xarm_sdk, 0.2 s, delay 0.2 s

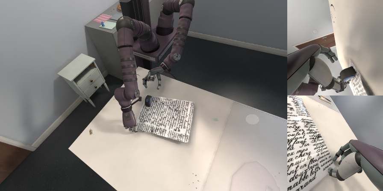R 332 -789 913, -1 0 -100, 69 -72 -1, 9, tips 16 26 140, 15 66 141, 6 35 80, -9 32 70, -22 32 62. L 290 -496 969, 26 -88 -39, 96 27 2, 72, tips 15 1 140, 24 -86 141, 6 -86 140, -9 -32 70, -22 -31 63. Camera 664 -994 1754, -40 42 -81, 83 54 -13
right.set_servo_cartesian([332.4, -788.8, 913.3, -179.5, 0.1, 43.7])
right.set_gripper_position(69)
right.move_thumb(15.9, 26.5, 139.9)
right.move_index(15.2, 66.5, 140.6)
right.move_middle(6.3, 34.9, 80.0)
right.move_ring(-8.9, 32.1, 70.0)
right.move_little(-22.3, 31.7, 62.4)
left.set_servo_cartesian([290.4, -495.8, 968.9, 177.3, 66.9, 103.3])
left.set_gripper_position(536)
left.move_thumb(15.1, 1.5, 140.0)
left.move_index(23.7, -85.5, 140.9)
left.move_middle(6.2, -85.5, 140.5)
left.move_ring(-9.0, -32.2, 69.8)
left.move_little(-22.0, -31.3, 62.6)

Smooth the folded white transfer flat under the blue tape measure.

right.set_servo_cartesian([332.5, -788.3, 910.0, -179.5, 0.1, 43.7])
right.set_gripper_position(40)
right.move_thumb(16.4, 29.8, 139.4)
right.move_index(15.3, 65.4, 140.4)
right.move_middle(6.3, 34.9, 80.2)
right.move_ring(-8.8, 32.0, 69.9)
right.move_little(-22.2, 31.8, 62.3)
left.set_servo_cartesian([295.4, -517.4, 958.1, 177.3, 67.0, 103.3])
left.set_gripper_position(534)
left.move_thumb(15.1, 1.2, 140.1)
left.move_index(23.7, -85.7, 140.9)
left.move_middle(6.9, -85.6, 140.6)
left.move_ring(-9.0, -32.2, 69.9)
left.move_little(-22.0, -31.3, 62.7)
